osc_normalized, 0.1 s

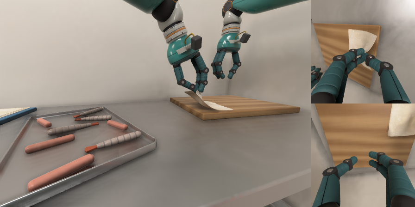R 580 -454 971, 0 0 -100, 10 100 0, 27, tips 0 -22 146, 12 21 146, -12 21 146. L 500 -261 930, -5 -44 -89, 9 89 -45, 0, tips 0 3 145, 12 -5 147, -12 -4 147. Base. Head -18 12. Camera 184 -29 960, 93 -30 -21, -31 -95 0

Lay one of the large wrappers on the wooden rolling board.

[0.000, 0.000, 0.000, 0.000, 0.000, 0.000, 0.57, 0.000, 0.000, 0.000, 0.000, 0.000, 0.000, 0.000, 0.000, 0.000, 0.003, 0.006, -0.009, 0.006, 0.001, 0.000, 1.00, 0.000, 0.000, 0.000, 0.000, 0.000, 0.000, 0.000, 0.000, 0.000, 0.000, 0.000, 0.000, 0.000, 0.000]
